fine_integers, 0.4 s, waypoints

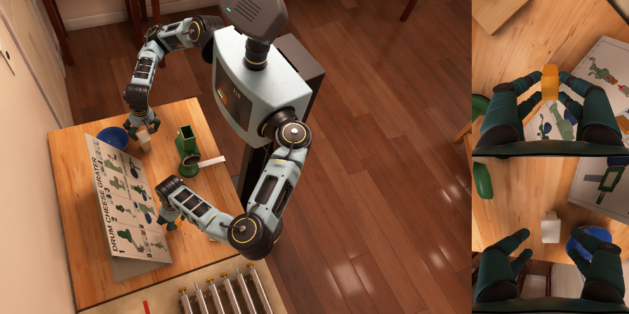R 341 -219 129, 1 -10 -99, 100 5 0, 60, tips 19 -38 131, 19 38 131, -19 37 131, -19 -38 131. L 388 131 82, 0 0 -100, 92 40 0, 22, tips 18 19 131, 19 -20 131, -19 -19 131, -19 19 131. Base. Camera 548 602 1301, -33 -41 -85, -86 51 8
34110,-21852,12901,21159,22170,-1057,5958,1864,-3791,13121,1857,3787,13112,-1857,3750,13090,-1857,-3810,13111,38842,13095,8159,-17176,-26301,-66,2188,1816,1855,13097,1857,-1954,13122,-1857,-1936,13092,-1857,1886,13063,0,0,0

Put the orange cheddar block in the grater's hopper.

34111,-21844,12902,21152,22163,-1051,5997,1865,-3840,13118,1857,3815,13113,-1857,3853,13088,-1857,-3832,13113,35188,8236,21223,-18999,-24922,-59,710,1817,498,12635,1857,137,12300,-1857,-35,12348,-1857,106,12370,0,-1,-2
